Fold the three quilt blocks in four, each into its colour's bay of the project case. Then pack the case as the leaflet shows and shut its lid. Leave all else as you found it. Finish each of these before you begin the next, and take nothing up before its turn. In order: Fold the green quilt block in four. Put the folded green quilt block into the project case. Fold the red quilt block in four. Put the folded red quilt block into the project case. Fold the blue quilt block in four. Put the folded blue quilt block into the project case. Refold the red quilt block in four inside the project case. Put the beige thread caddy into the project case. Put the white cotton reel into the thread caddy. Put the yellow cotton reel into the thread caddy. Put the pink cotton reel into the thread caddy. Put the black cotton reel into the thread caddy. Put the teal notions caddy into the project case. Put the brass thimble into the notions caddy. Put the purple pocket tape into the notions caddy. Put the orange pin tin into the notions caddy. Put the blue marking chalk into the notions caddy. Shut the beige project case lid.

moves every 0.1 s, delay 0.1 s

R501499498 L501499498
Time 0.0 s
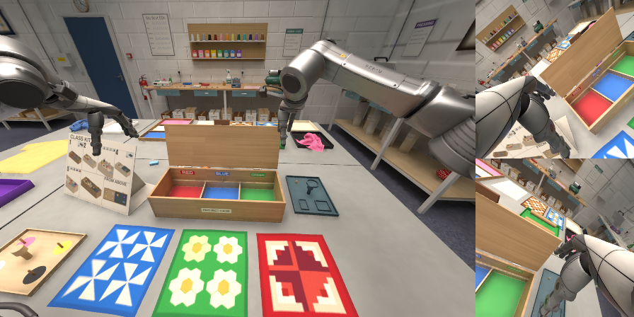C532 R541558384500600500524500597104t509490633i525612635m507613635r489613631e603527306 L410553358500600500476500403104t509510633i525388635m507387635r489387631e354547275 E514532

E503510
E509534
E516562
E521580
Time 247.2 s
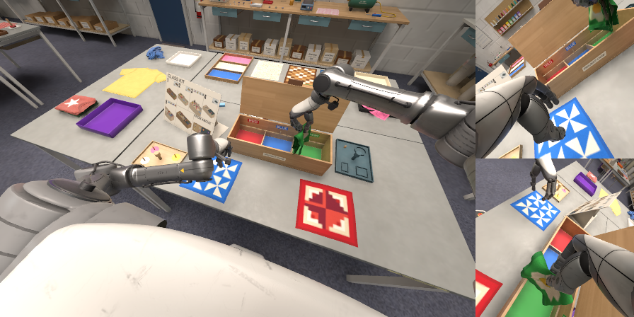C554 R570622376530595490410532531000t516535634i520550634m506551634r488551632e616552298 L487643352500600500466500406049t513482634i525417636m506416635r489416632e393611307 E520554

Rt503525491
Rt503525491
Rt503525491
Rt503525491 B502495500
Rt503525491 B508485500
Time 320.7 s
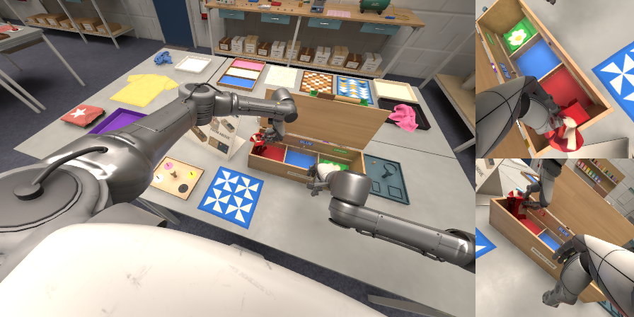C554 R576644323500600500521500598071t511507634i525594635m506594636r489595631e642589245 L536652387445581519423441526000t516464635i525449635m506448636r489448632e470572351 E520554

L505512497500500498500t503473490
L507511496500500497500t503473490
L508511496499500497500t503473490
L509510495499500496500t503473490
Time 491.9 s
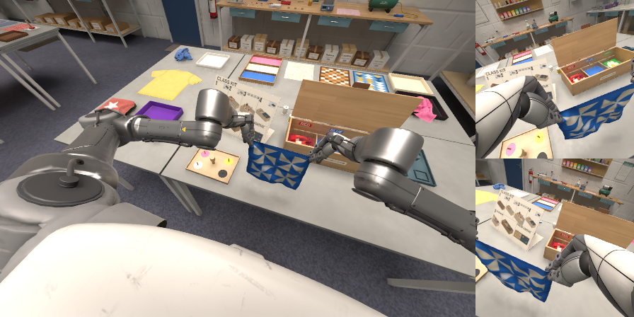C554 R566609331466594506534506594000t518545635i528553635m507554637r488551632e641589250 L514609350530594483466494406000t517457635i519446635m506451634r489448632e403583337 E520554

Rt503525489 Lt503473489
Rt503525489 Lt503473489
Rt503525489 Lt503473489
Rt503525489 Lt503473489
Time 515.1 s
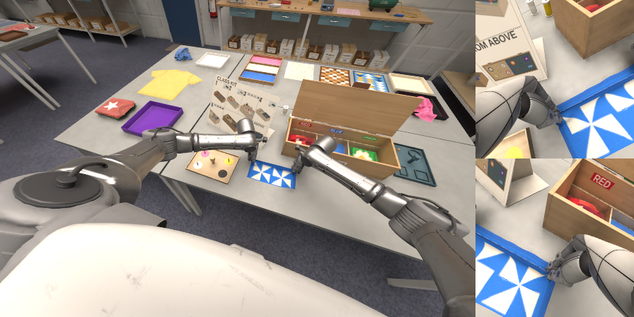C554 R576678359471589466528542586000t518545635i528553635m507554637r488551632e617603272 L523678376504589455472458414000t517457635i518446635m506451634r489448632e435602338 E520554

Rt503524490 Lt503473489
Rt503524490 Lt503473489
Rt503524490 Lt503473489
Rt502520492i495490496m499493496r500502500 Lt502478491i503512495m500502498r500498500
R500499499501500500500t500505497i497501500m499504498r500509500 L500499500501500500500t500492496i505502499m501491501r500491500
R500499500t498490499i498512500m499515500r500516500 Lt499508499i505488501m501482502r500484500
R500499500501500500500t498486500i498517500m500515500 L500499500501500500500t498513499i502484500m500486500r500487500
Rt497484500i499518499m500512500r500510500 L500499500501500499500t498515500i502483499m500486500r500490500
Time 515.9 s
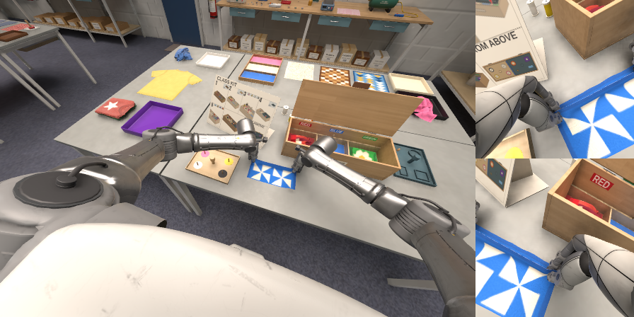C554 R576678360471590466528542586004t517541634i525559636m506563636r488563632e617603272 L523678376504590456472458413004t517459634i524440636m507438635r489436632e435602338 E520554

R500499499502500500500t499492500i500509499r500506500 L500498499501500499500t499508500i501492499m500493500r500494500
Rt500498500i500501500 L500498499502500500500t500502501i500498500
R499498500501500499500
R499498500 Lt500499500
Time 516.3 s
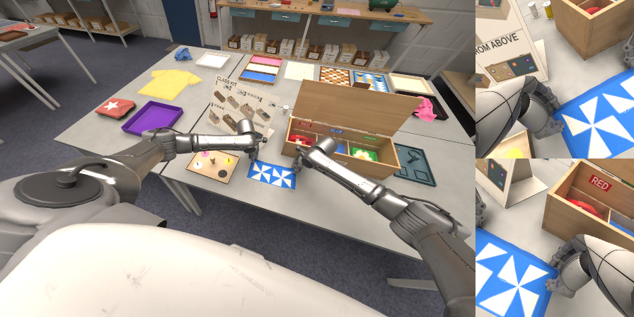C554 R576678360471590468528540587025t515530634i525571635m506571635r488571632e617604271 L524678377504591458472460412025t515470634i525428635m506429635r489429632e435602337 E520554

L500499500500500499500i500501500
hold
hold
hold
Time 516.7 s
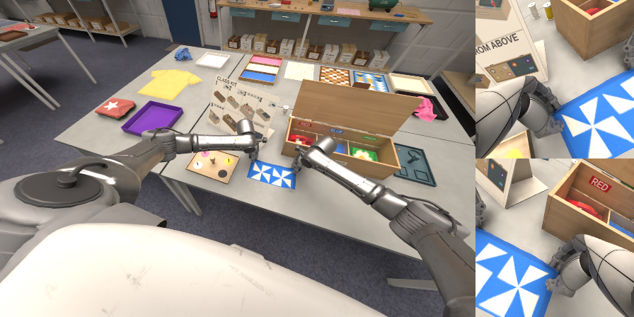C554 R576678360472590468529540587024t515530634i525571636m506571635r488571632e617604272 L524678377505591458472461412024t515469634i525430635m506429635r489428632e434602337 E520554

hold
hold
R499499499
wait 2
R500498500501500500500 L500499499501500500500
R501496503503499498500 L501496502504500500500
R502493505505499496500 L502493505506500500500
R501489504508499495500 L502489505509501500500
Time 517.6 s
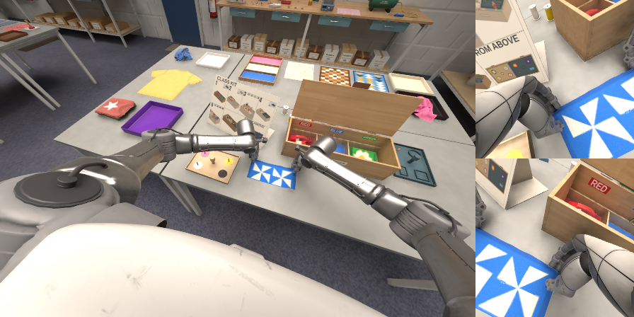C554 R576677361473591470529538588024t515530634i525571636m506571635r488571632e617604272 L524677377505592460472463412024t515469634i525430635m506429635r489428632e434603337 E520554

R500486502509499494500 L502486502511501500500
R499484499508499494500 L501484499510501500500
R499483498507500494500 L500483498509501500500
R499483497507500495500 L499483498509501500500
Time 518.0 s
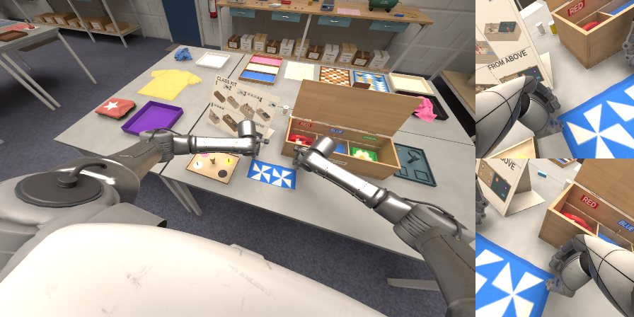C554 R577672363481596480530525592024t515530634i525571636m506571635r488571632e619604269 L525672380504596473471475408024t515469634i525430635m506429635r489428632e432603337 E520554

R499483498507499495500 L500483497509501500500
R499485498506499496500 L500484497507500501500
R499488498504499497500e503496500 L500487498505500500500
R500493499502500498500e502496502 L500493499503500500500
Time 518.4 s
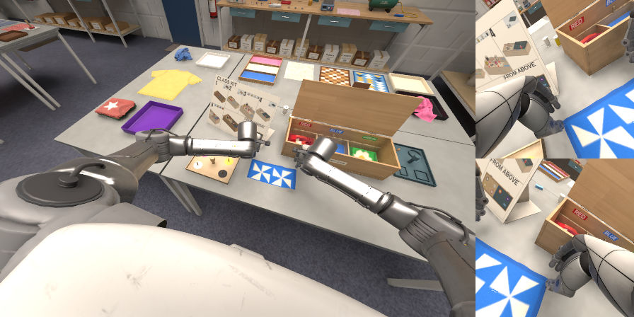C554 R577665363488599490531513594024t515530634i525571636m506571635r488571632e621604266 L525665379504599485470487405024t515469634i525430635m506429635r489428632e430602336 E520554

R500497500501500499500
hold
R499499499
Rt500499500i500502500m500501500r500502500 L499498499500501500500t500502500i500498500m500498500r500498500
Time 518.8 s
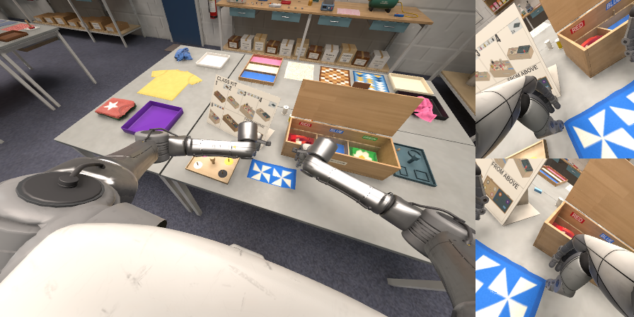C554 R577664363490599492531510595024t515530634i525571636m506571635r488571632e622603266 L525664379504599488470490405024t515469634i525430635m506429635r489428632e429602336 E520554

R495499498500496500500t499495500i500505500m500505500r500505500 L495496499501503500500t499506500i500494500m500494500r500495500
R491499497501491499500t499492500i500508500m500508500r500508500 L491494499501506501500t499509500i500491500m500491500r500492500
R488499496502487498500t498490500i500510500m500510500r500510500 L487493498502508501500t498510500i500490500m500490500r500490500
R486499495501485498500t498489500i500511500m500510500r500510500 L485491498502510501500t498510500i500490500m500490500r500489500e482486504
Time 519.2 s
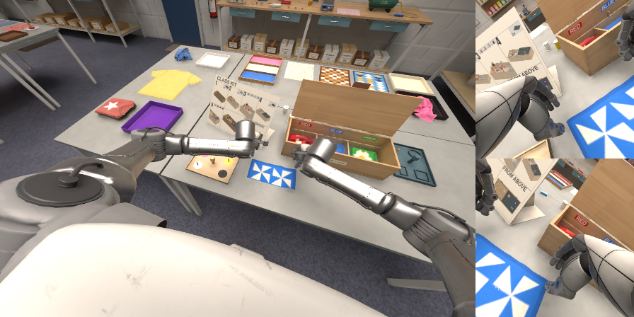C554 R574664362492599492522509597037t514524634i525577636m506578635r488578632e622603267 L522662379502599489464490407039t514477634i525422635m506422635r489422632e427601337 E520554

R485499495501484498500t498489500i500511500m500511500r500511500 L484491498502511501500t498511500i500489500m500490500r500489500
R486499496502483498500t499491500i500509500m500509500r500509500 L484491498502511501500t499509500i500491500m500492500r500491500
R487499496502483498500 L483492496502511501500m500495500
R487499496501483498500 L483491496502511501500
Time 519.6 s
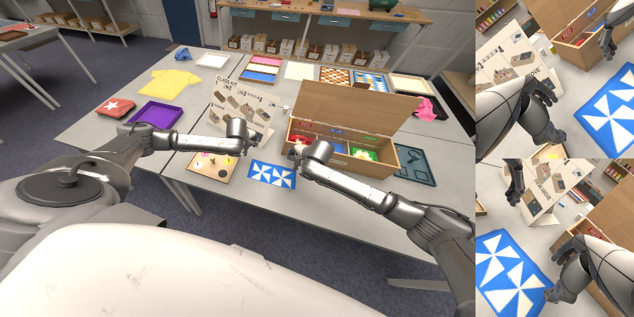C554 R568664361497600493498507600063t512512634i525590636m507590635r488591632e624601267 L516659379499600493450493414063t512489634i525409635m506410635r489409632e418595337 E520554

R486500495501483499500 L484491496502511501500
R486500496502484499500e502490507 L485492496502512501500
R488500496502484500500 L485492495501513500500
R489500496501483500500 L485492495500514499500
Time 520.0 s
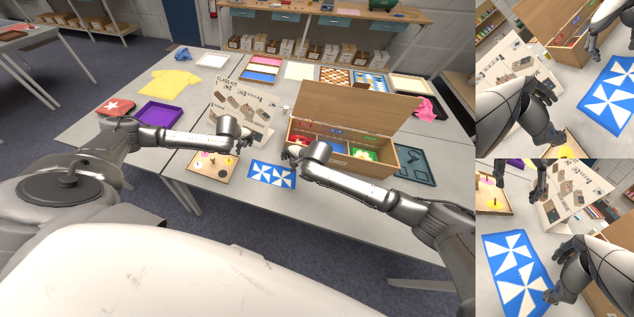C554 R563664360502600495474505596065t512511634i525591636m507591635r488592632e625598269 L509655378497600497436495424065t512490634i525408635m506409635r489407632e410590337 E520554

R489500495501483501500 L485492495500514499500
R489500495501484501500 L485492495500514499500
R489501495500483501500 L485492494500514499500
R489502496500483501500 L485492494500514499500
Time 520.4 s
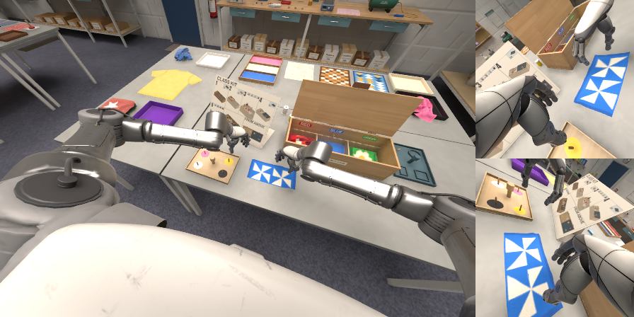C554 R558665358502600497450503587065t512511634i525591636m507591635r488592632e626593272 L502652376497600498421497439065t512490634i525408635m506409635r489407632e402582336 E520554

R489502496501483502500 L485492494500514499500
R490503495501483502500 L485493493500514499500
R491503496501484501500 L485493492500514499500
R491503496500484501500 L485493492500514499500e493472503
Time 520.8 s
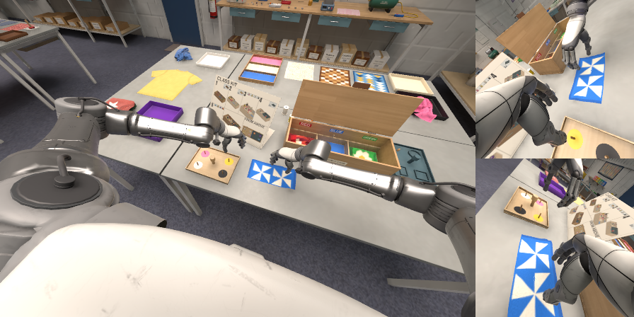C554 R553666356501600499430502571065t512511634i525591636m507591635r488592632e626587276 L496650373498600499410498457065t512490634i525408635m506409635r489407632e395572335 E520554

R491504496500483501500 L486493491500514499500
R492505497501483501500 L486493491500514499500
R493506498501485501500 L486493489500515500500
R493507498501486501500 L487493488500516500500
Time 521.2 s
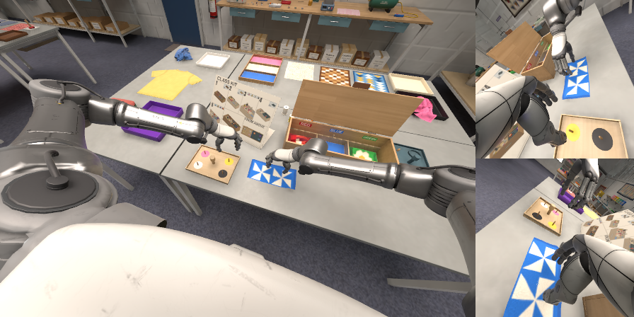C554 R549669356500600500414500552065t512511634i525591636m507591635r488592632e624579284 L490647370500600500403500477065t512490634i525408635m506409635r489407632e391561335 E520554

R494513498500488501500e484494517 L487493487500516500500
R495517499500489500500 L487494487499516500500
R495516499500491500500 L489495488499514501500
R497513498500494500500 L493495490499510501500
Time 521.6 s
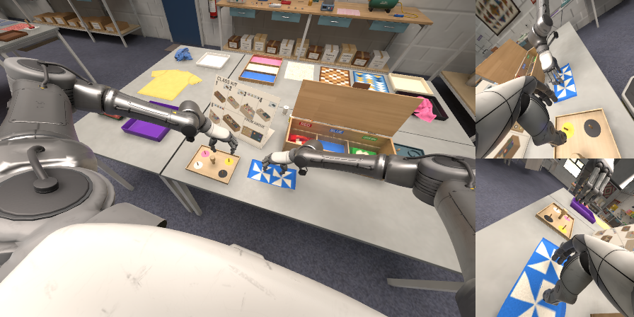C554 R547675356499600501407499536065t512511634i525591636m507591635r488592632e618577290 L484645365501600501400501501065t512490634i525408635m506409635r489407632e390550336 E520554

R499507498500497500500 L497496492499506501500
hold
hold
hold
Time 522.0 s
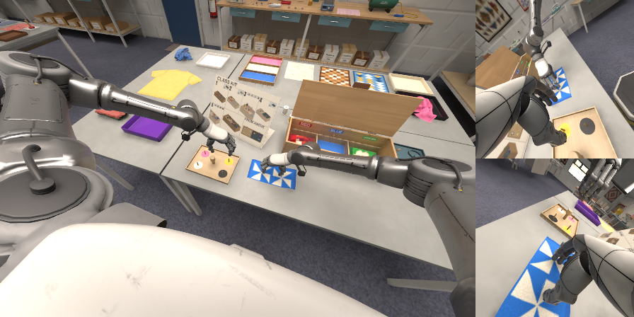C554 R546678356499600500405499532065t512511634i525591636m507591635r488592632e616581291 L482644363500600500400500508065t512490634i525408635m506409635r489407632e390547336 E520554

hold
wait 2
L502499498
hold
hold
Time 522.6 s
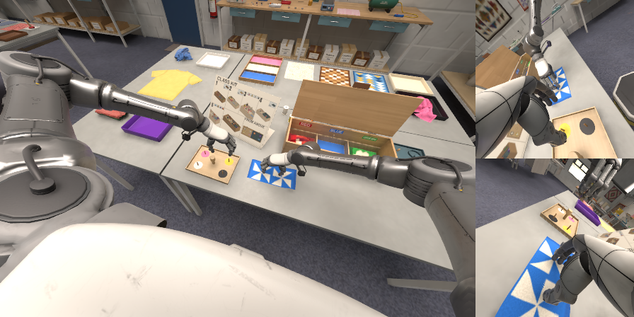C554 R546678356499600500405499532065t512511634i525591636m507591635r488592632e616580291 L483644363500600500400500508065t512490634i525408635m506409635r489407632e390547336 E520554

hold
R500502498
R500506498
R501508498
R502507498
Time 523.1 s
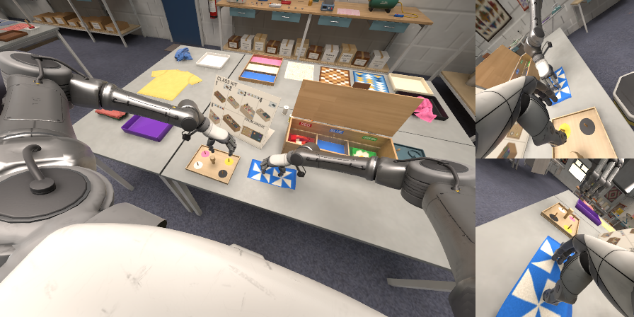C554 R546680355499600500405499532065t512511634i525591636m507591635r488592632e615582290 L483644363500600500400500508065t512490634i525408635m506409635r489407632e390547336 E520554

hold
hold
hold
Rt500503500i500499500m500498500r500499500
Rt501506500i500495500m500495500r500495500
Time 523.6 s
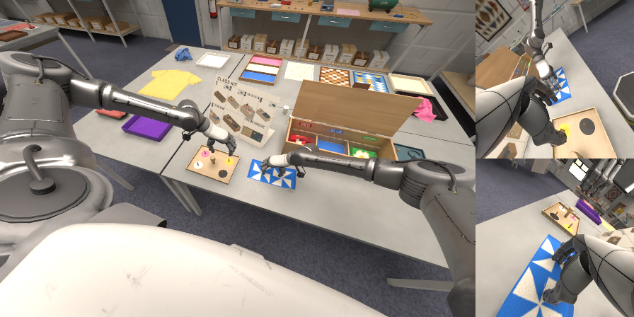C554 R546681356499600500405499532065t512511634i525591636m507592635r488592632e615583290 L483644363500600500400500508065t512490634i525408635m506409635r489407632e390547336 E520554

hold
Ri500495500m500495500r500495500
Ri500495500m500495500r500495500
Rt501504500i500495500m500495500r500495500
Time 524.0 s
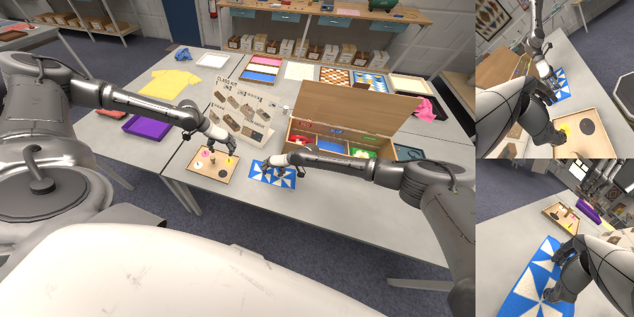C554 R547681356499600501405499532057t512513634i525586636m507587635r488586632e615583290 L483644363500600500400500508065t512490634i525408635m506409635r489407632e390547336 E520554

Rt501504500i500495500m500495500r500494500
Rt501505500i500495500m500495500r500494500
R500502497i500494500m500495500r500494499
Rt501505500i500494500m500495500r500494499
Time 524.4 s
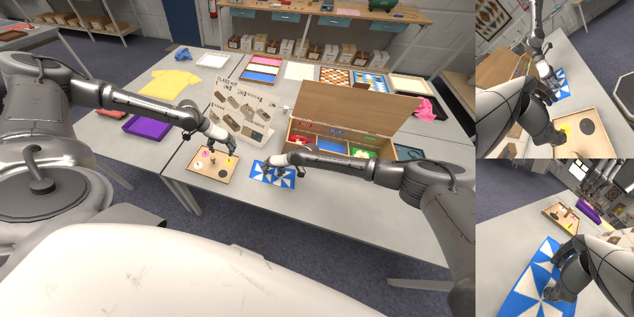C554 R546681356499600501405499532049t513515634i525581636m506580635r488579632e615583290 L483644363500600500400500508065t512490634i525408635m506409635r489407632e390547336 E520554

Rt501505500i500494500m500495500r500494500
Rt501505500i500494500m500495500
Rt501505500i500494500m500495500r500495500
Rt501506500i500494500m500495500r500495500
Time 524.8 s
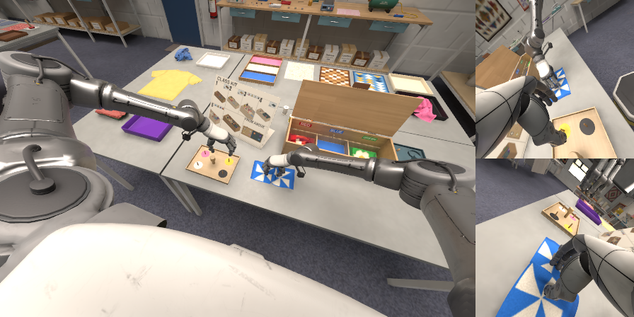C554 R546681356499600501405499532039t513519634i525575636m506574635r488572631e615583290 L483644363500600500400500508065t512490634i525408635m506409635r489407632e390547336 E520554

Rt501506500i500493500m500495500r500495500
Rt501506500i500493499m500495500r500495500
Rt501506500i500493499m500495500r500495500
Rt501506500i500494500m500495500r500495500 L501499499
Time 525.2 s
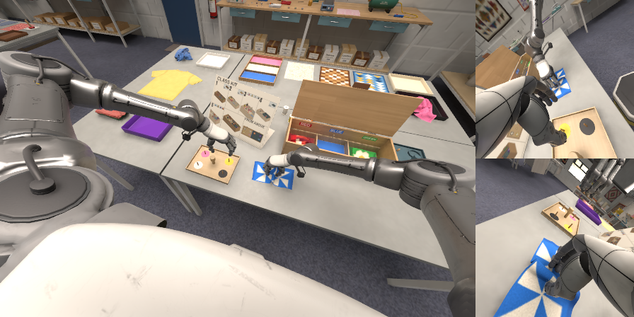C554 R546681356499600500405499532028t514524634i525567635m506567635r488565631e615583290 L483644363500600500400500508065t512490634i525408635m506409635r489407632e390547336 E520554

Rt501506500i500495500m500495500r500495500
Rt501507500i500495500m500495500r500495500
Rt501508500i500494500m500495500r500495500
Rt501508500i499494500m500495500r500494500
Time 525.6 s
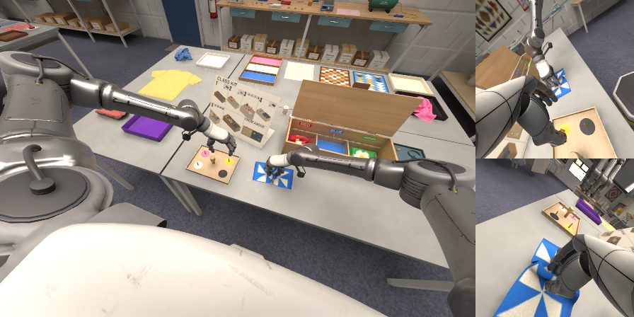C554 R547681356499600500405499532018t515528635i525561636m506561636r488559632e615582291 L483644363500600500400500508065t512490634i525408635m506409635r489407632e390547336 E520554

Rt501508500i499493500m500495500r500494500
Rt501508500i500493499m500494500r500495500
Rt501504499i500493498m500494499
Rt501509498i499496499m500498499
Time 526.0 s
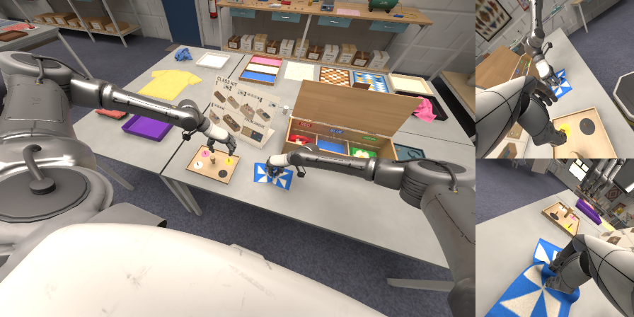C554 R547681356499600501405499532005t516533636i525554636m507555636r488552632e615582291 L483644363500600500400500508065t512490634i525408635m506409635r489407632e390547337 E520554

Rt502518495i498493497m500496498
Rt503525492i497490496m499495497
Rt503526491i497488495m499493497
Rt503525491
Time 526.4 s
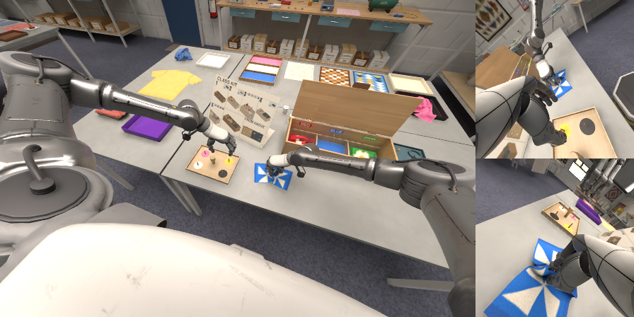C554 R547681356499600501405499532000t516538634i525552635m506554635r488551632e615582290 L483644363500600500400500508065t512490634i525408635m506409635r489407632e390547336 E520554

Rt503525491i496488495
Rt503525490m500493496
Rt503525490i495487494
Rt503525490
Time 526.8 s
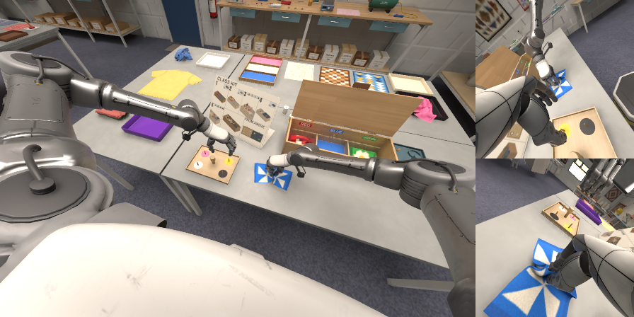C554 R546681356499600501405499532000t517539634i524552635m506553635r488551632e615583290 L483644363500600500400500508065t512490634i525408635m506409635r489407632e390547336 E520554

Rt503525491
Rt503524491m499493497
Rt503524491
Rt503524491
Rt503524491
Rt503524491
R500498498t503524491
R500492497t503524491e502494502
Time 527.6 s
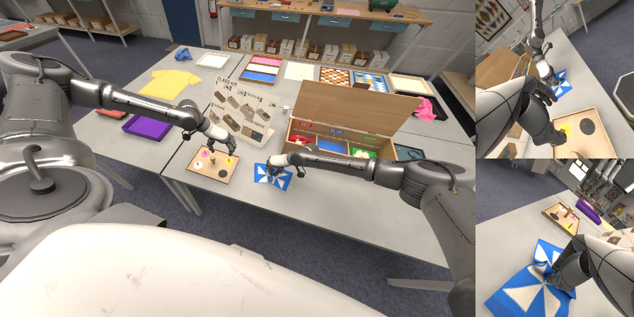C554 R546681356499600501405499532000t517539634i518555635m506552635r488551632e615583290 L483644363500600500400500508065t512490634i525408635m506409635r489407632e390547336 E520554

R500483498t503524491e505487502
R501475498t503524491e507483502
R500472498t503524491e507482502
R500472498t503524491
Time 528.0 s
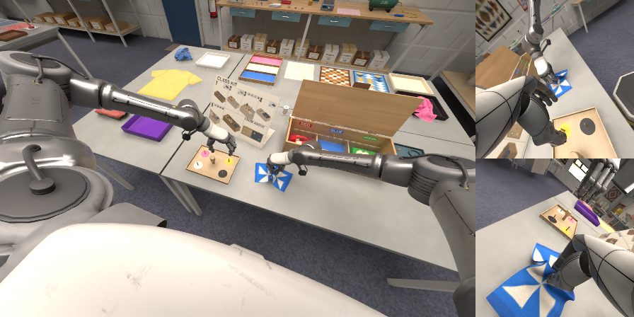C554 R546675355499600501405499532000t517540634i518555636m506552635r488551632e617577291 L483644363500600500400500508065t512490634i525408635m506409635r489407632e390547336 E520554

R500472499t503524491
R501472499t503524490
R501473498499500499500t503524490
R502472498t503524490
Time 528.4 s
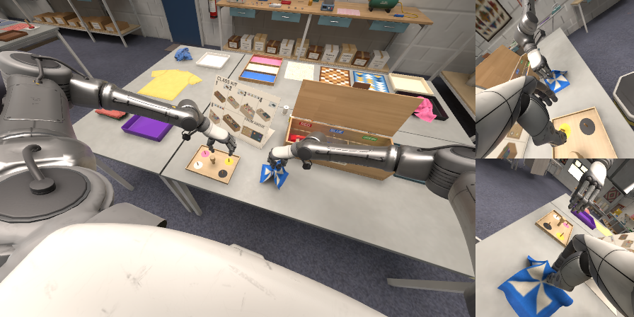C554 R546663355499600501405499532000t517540634i518555636m506553635r488551632e621569291 L483644363500600500400500508065t512490634i525408635m506409635r489407632e390547336 E520554

R503472498499499498500t503524490
R504472498t503524491e503478503
R504473499500500499500t503524491e503480502
R504473499500500499500t503524491
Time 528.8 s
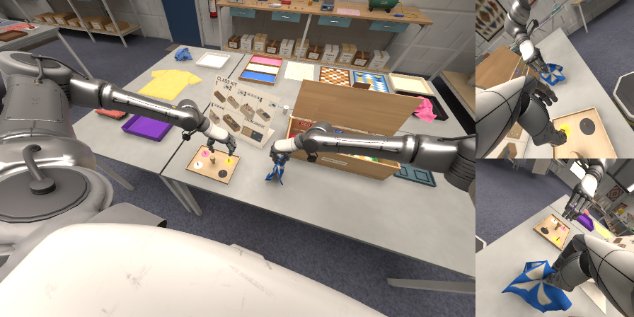C554 R548651355502600500405501531000t517540634i518555636m506553635r488551632e624560291 L482644363500600499400500508065t512490634i525408635m506409635r489407632e390547336 E520554

R505474498499500498500t503524490
R506475498498500497500t503524490
R507475498498500497500t503524490
R509475498499500496500t503524490
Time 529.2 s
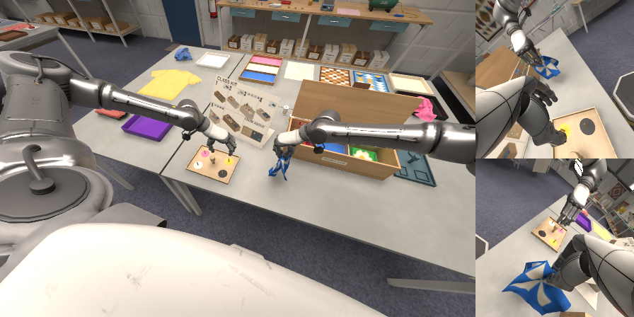C554 R550640355505600499405505531000t517540634i518555636m506553635r488551632e626552290 L482644363500600500400500508065t512490634i525408635m506409635r489407632e390547336 E520554

R512475498499500496500t503524490
R515476498498500496500t503524491e502480498 Le502500502
R516477497498500496500t503524491
R517477497498500495500t503524490
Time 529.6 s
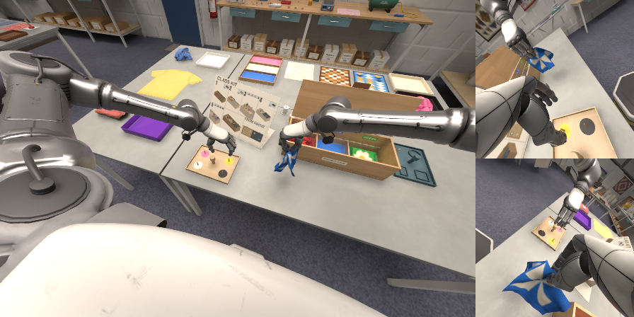C554 R555630355510599497406510531000t517540634i518555636m506553635r488551632e628543289 L483644363500600500400500508065t512490634i525408635m506409635r489407632e390547336 E520554

R515480496498500496500t503524490
R512485497499500497500t503524490
R508490498t503524490
Rt503523491
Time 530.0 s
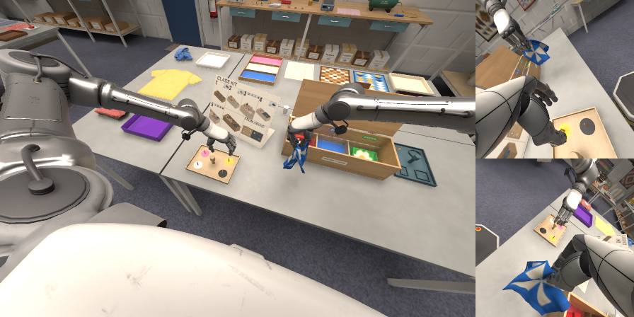C554 R561621354516599495406516531000t517540634i518555636m506553635r488551632e630537286 L482643363500600500400500508065t512490634i525408635m506409635r489407632e390546336 E520554

Rt503523491
Rt503524491
Rt503524491
Rt503524490
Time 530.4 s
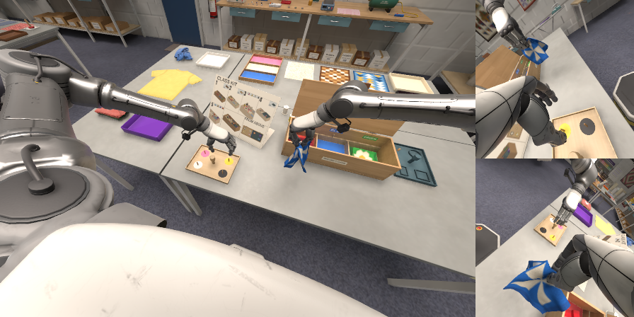C554 R562620354516599495406517531000t517540634i518555636m506553635r488551632e630536286 L482643363500600500400500508065t512490634i525408635m506409635r489407632e390546336 E520554

Rt503524490
R502500498t503524490
Rt503523490
Rt503523490
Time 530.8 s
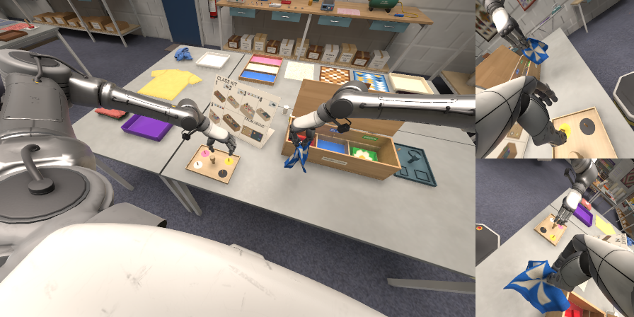C554 R562620354516599495406517531000t517540634i518555636m506553635r488551632e630536286 L483643363500600500400500508065t512490634i525408635m506409635r489407632e390546336 E520554

Rt503524491
Rt503524491
Rt503524491
Rt503524491
